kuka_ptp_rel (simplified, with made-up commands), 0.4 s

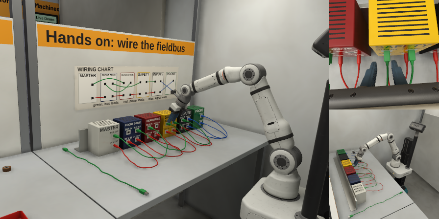R joints 3 24 91 -1 37 0, 713 -35 125, 48 -3 -88, -6 -100 0, 30. Torso joints 382. Base. Camera -142 1169 510, 59 -78 -21, -79 -61 6

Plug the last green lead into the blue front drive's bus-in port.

PTP_REL {A1 -3.21, A2 -5.47, A3 6.66, A4 9.03, A5 -0.24, A6 -18.03}
